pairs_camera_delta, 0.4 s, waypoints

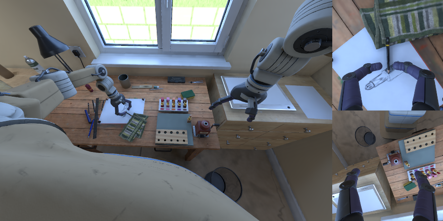R 256 10 441, 0 54 84, -93 -31 20, 126, tips 0 -74 146, 0 74 147. L -270 10 765, 25 65 71, -56 70 -44, 22, tips 0 19 130, 0 -19 131. Base. Camera 676, 0 -54 -84

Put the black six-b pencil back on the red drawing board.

R: position x=+0 y=+0 z=+0 rotation rx=+0.1 ry=+0.0 rz=+0.0 | L: position x=-1 y=-13 z=-21 rotation rx=-0.2 ry=+0.1 rz=-0.4 grip=+1 thumb thumb_x=+0 thumb_y=+0 thumb_z=+0 index index_x=+0 index_y=+0 index_z=+0 | base forward=+0 left=+0 turn_left=+0.0
